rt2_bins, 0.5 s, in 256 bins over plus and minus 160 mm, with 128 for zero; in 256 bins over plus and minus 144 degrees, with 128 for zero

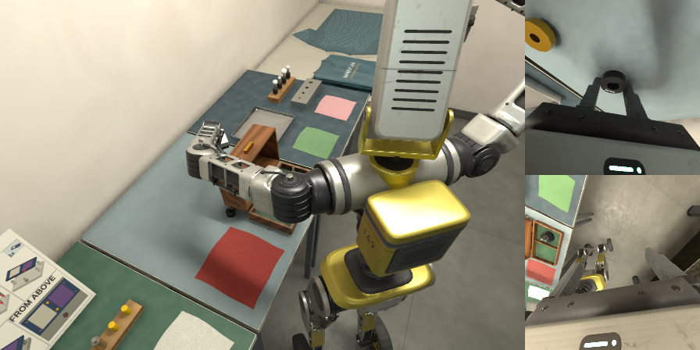R 351 -306 468, 0 0 -100, -1 -100 0, 110. L 626 368 17, 37 5 -93, -13 99 0, 41. Base. Camera -366 358 910, 67 -12 -73, -25 -97 -6

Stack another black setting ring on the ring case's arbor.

0 128 128 128 128 128 128 0 129 129 185 128 128 128 184 128 128 128
